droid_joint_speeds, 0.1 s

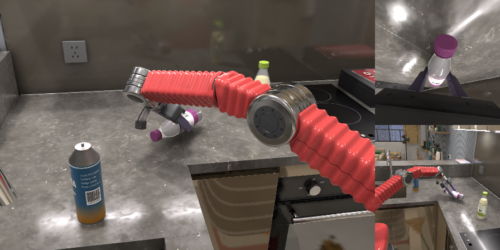R joints -40 63 39 -47 76 -76, 757 370 930, 53 -47 -70, 75 65 14, 55. Camera -326 540 1479, 88 -16 -45, -17 -99 1

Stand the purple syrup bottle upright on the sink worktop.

[-0.05, -0.07, -0.02, 0.18, 0.11, 0.03, 0.64]
